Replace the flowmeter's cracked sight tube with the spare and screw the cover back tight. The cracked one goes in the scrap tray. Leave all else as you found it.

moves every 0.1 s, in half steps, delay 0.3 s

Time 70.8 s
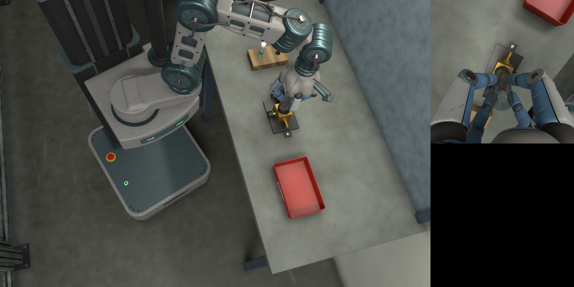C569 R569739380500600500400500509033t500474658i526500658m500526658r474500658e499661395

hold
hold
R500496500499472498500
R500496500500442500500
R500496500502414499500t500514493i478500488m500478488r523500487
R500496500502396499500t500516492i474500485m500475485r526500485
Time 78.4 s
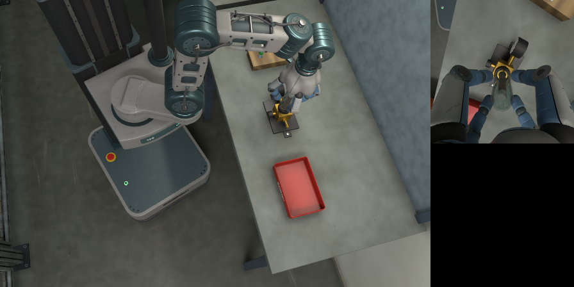C569 R569739380500600500599500483052t500465657i536500657m500535657r465500657e498661377

R500500500500614500500
R500500500500614500500
R500500500500614500500
R500500500500614500500
R500500500499614498500
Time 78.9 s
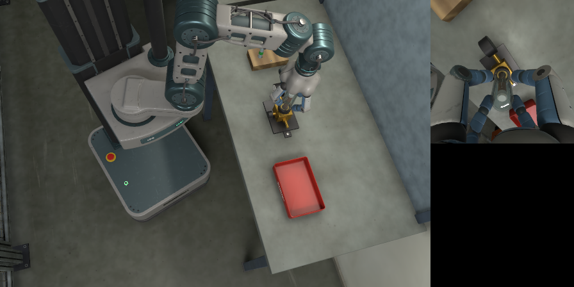C569 R569739380500600500532500405052t500465657i536500657m500535657r465500657e498660383

R500500500499614498500
R498500501500614500500
R499500498500614500500
R499500498500612500500t500501500i499500500
R500500500500598500500t500502499i497500499m500498499r503500499
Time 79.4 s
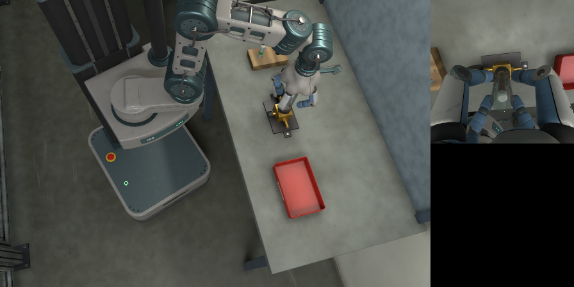C569 R569739380500600500432500426052t500465657i536500657m500535657r465500657e498661388

R500500500500576500500t500507498i489500497m500490497r511500497e504502523
R500500500500546500500t500511500i489500500m500490500r511500500
R498500501498518501500t500509501i490500501m500491501r509500501
Rt500508501i493500501m500493502r507500501
Rt500503498i494500497m500495498r507500497
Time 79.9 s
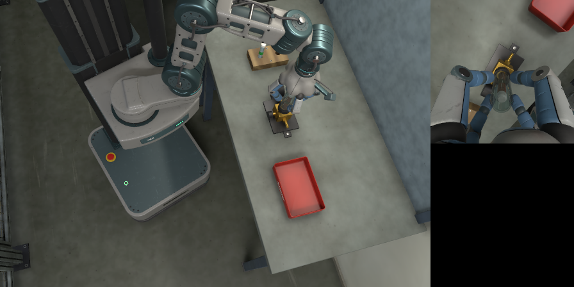C569 R569739380500600501400500505042t500469656i530500656m500530655r470500656e499661393

Rt500512493i480500488m500481489r522500488
Rt500521487i467500478m500469479r533500478
Rt500515492i476500486m500478487r525500486
Rt500513493i478500488m500480489r523500487
R500498500
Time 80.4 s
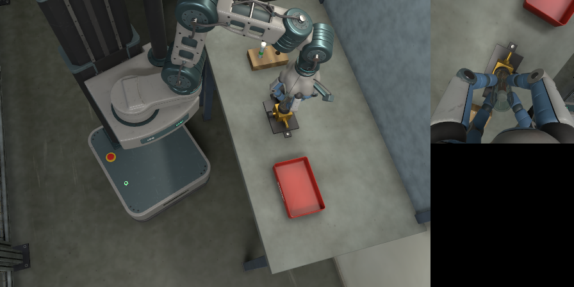C569 R569739380499600500400500508031t500475656i524500656m500524656r475500657e500661394

hold
Rt500513494
R500498500499482498500
R500496500502456499500
R500496500502428499500
R500496500500404500500t500515493i474500486m500477487r526500485
R500496500500390500500t500518491i471500483m500473484r530500482
R500494500500386500500t500520489i468500479m500470481r533500479e498500489
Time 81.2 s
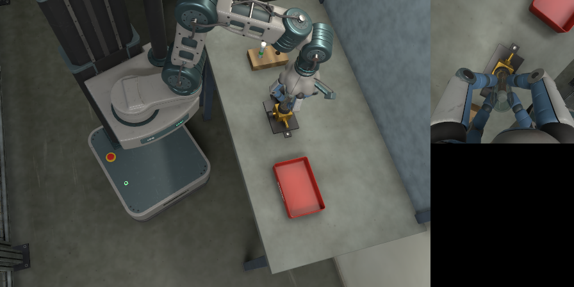C569 R569739380500600500400500493030t500475656i524500656m500524656r475500656e499661394

R500494500502386499500
R500494500502388499500i468500480
R500492500500388500500t500519490
R500492500500388500500
R500494500500386500500
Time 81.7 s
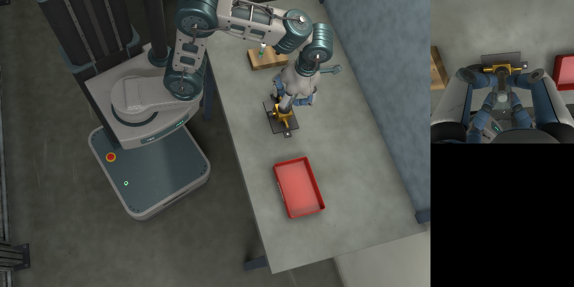C569 R569739380500600500451500413030t500475655i524500656m500524655r475500656e499661390

R497494500502386499500
R497492500501388502500
R499492498501388502500
R499494498500388500500
R497494500500388500500
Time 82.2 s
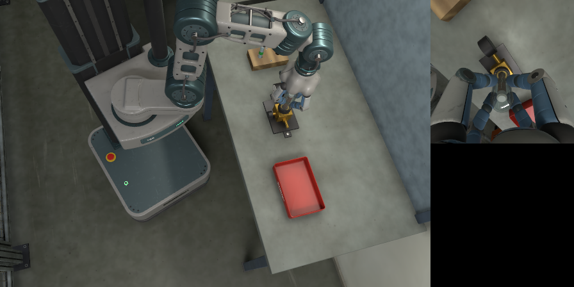C569 R569739380500600500551499414030t500475655i524500656m500524655r475500656e498661384

R499494498500388500500
R499494498501388502500
R499492498500388500500
R499494498500388500500
R499494498500388500500
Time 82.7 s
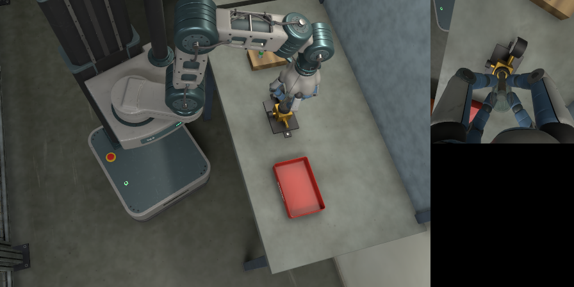C569 R569739380500600500600500502030t500475655i524500656m500524655r476500656e498661378

R499492498500386500500
R499492498500386500500
R499494498500388500500
R500494497500388500500
R500492497500388500500i468499480m499470482r533499479e502500493
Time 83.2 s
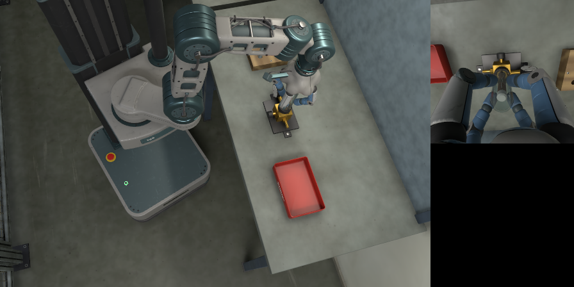C569 R569739380500600500547500588030t500475655i524500656m500524655r476500656e498661373

R500494500499388498500
R500494500499388498500i468499480m499470482r533499479
R502492499500386500500i468499480m499470482r533499479
R502492499500388500500i468499480m499470482r533499479
R502494499500400497500t500519491i468499480m499470482r533499479
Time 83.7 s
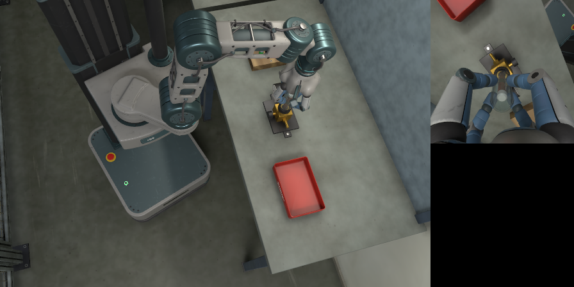C569 R569739380500600500447500585030t500475655i524500656m500524655r476500656e499661369

R500494500500418497500i468499479m499470481r533499478
R499496498500446500500i468499480m499470482r533499478
R500500500i468499480m499471482r533499478
R500500500500496500500i468499480m499471482r533499479
Rt500516492i472499483m499474485r530499482
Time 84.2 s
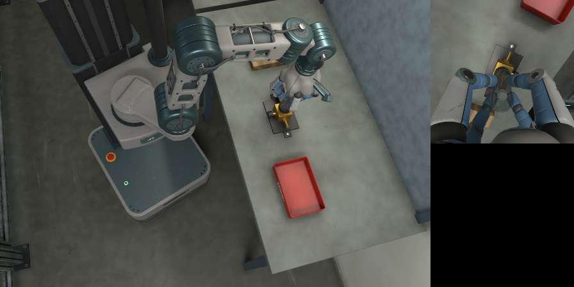C569 R569738380500600500400500506030t500475655i524500656m500524655r476500656e499662366

Rt500512495i478498488m498481490r524498487
R500494500500504500500i478498488m498481490r524498487
R500482500500510500500i478498488m498481490r524498487
R500470500500530500500i478498488m498481490r524498487
R498462501500558500500i478498488m498481490r524498487
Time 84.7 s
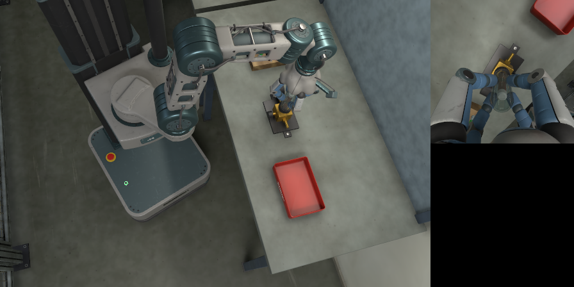C569 R569738380500600500400500496030t500475656i524500656m500524655r475500656e499662366

R498458501500578500500t500513494i476498487m498479489r525498486
R500454500500586500500t500516493i472498484m498475486r529498483
R499448498500576500500t500518491i469498481m498472483r532498480
R498438501498558501500t500519490i468498479m498471482r533498478
R493428501500536503500i468498479m498471482r533498478
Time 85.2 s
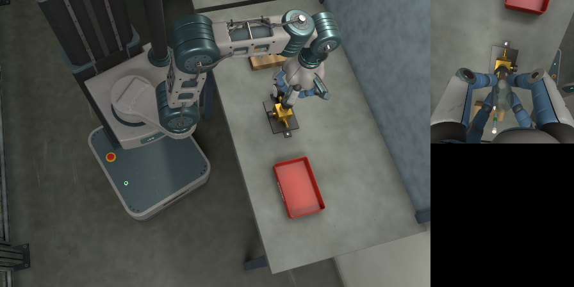C569 R569729380501600500409500542030t500475656i524500656m500524655r475500656e498661367

R483420496501516502500i468498480m498471482r533498478
R458438489i468498480m498471482r533498478
R429468482i468498480m498471482r533498478e435494490
R412498478t500516493i472498484m498475486r530498482
R412518478t500517492i470498482m498473484r532498480
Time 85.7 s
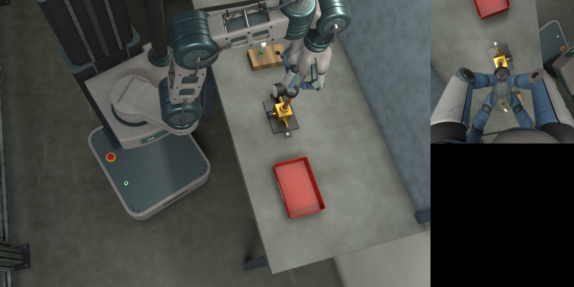C569 R566710379500600501432500573030t500475655i524500656m500524655r476500656e497661369

R430546481498498501500t500519491i468498480m498471482r533498478
R457574490i468498480m498471482r533498478
R480590496i468498480m498471482r533498478
R493596498i468498480m498471482r533498478
R499598498i468498480m498471482r533498478e501500504
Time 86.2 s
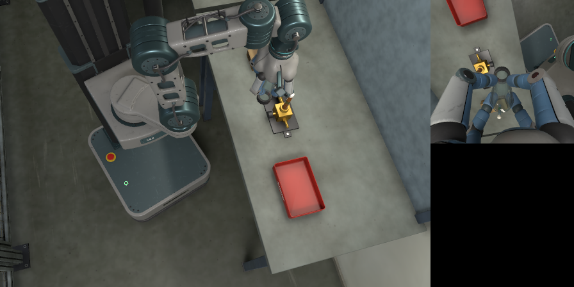C569 R546715374501600500431500573030t500475655i524500656m500523655r476500656e477661364

R500598500i468498480m498471482r533498478
R500588500i468498480m498471482r534498478
R499576498i468497480m498471482r534498478
R500554500i468497480m498471482r534498478
R500532500i468497480m498471482r534497478
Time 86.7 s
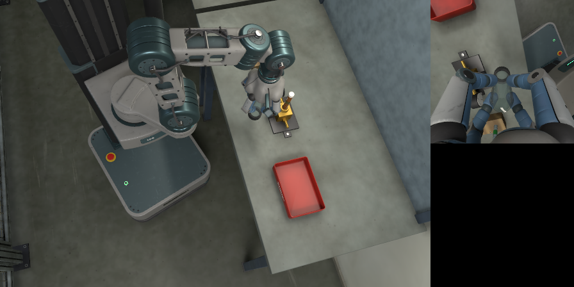C569 R545742374499600500431500573030t500475655i524500656m500523655r476500656e475661364

R500514500i468497480m498471483r534497478
R500504500i468497480m498471483r534497478
Rt500513494i476497486m498479488r526497484
R500500500t500512495i478497488m498481490r524497486
Ri478497488m498481490r524497486
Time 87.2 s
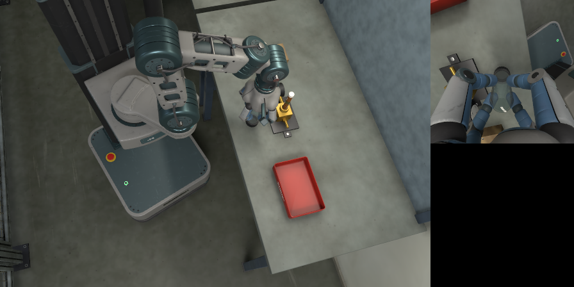C569 R545752374500600500431500573030t500475655i524500656m500523655r476500656e478661364

Ri478497488m498481490r525497486
Ri478497488m498481490r525497486
R500502500i478497488m498481490r525497486
Ri478497488m498481490r525497486
Rt500513494i476497487m498480489r526497485
Rt500516493i473497485m498476487r530497482
Rt500518491i470497482m498473484r533497479
Rt500514494i477498488m498479489r525498486
Rt500504498i493499497m500494497r508499497
Rt500498500i501500500m500501500r499500500
Rt500496500i503500500m500503500r497500500
Rt500495500i506500500m500505500r494500500
Rt500492501i509500501m500509501r491500501
Ri509500501
Rt500496501i506500501m500506501
Rt500498501m500503501
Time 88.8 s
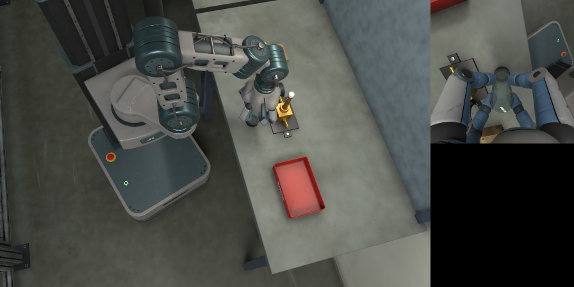C569 R545752374500600500431500573037t500471656i527500656m500527655r472500656e478661364

Rm500502501
hold
hold
R499486498500510500500t500498500i502500500m500502500r497500500
R499466498500524500500
R500440500500542500500
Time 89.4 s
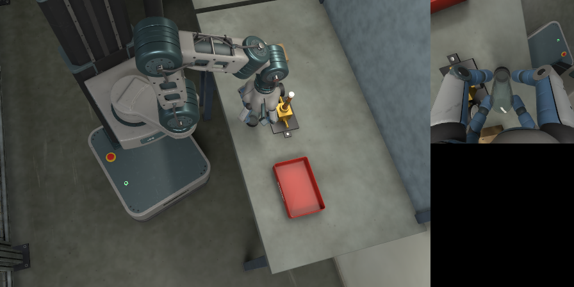C569 R545753374500600500431500573053t500464657i536500657m500536657r465500657e478661364

R503418500500560500500
R511408504500574500500
R524412506500580500500
R550438512501582502500
R574468518501580502500
